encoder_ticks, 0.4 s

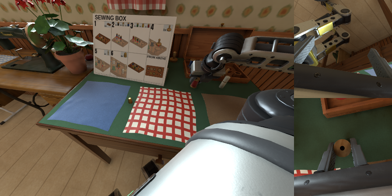R joints 76 115 -75 139 -113 76 72, 291 -467 821, 37 -34 -87, -68 -74 0, 30. L joints 69 119 -51 134 133 -94 -81, 191 334 893, -8 -36 -93, 97 -23 0, 110. Torso joints 231. Base. Head -35 46. Camera 106 -46 1105, 57 -40 -72, -57 -82 0
2914,3359,1192,3633,766,2916,2862,30,2831,3397,1469,3573,3564,978,1125,110,231,0,0,2048,1649,2572

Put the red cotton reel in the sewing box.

2936,3338,1290,3581,854,2991,2799,26,2830,3396,1470,3573,3564,978,1126,110,231,0,0,2048,1649,2572
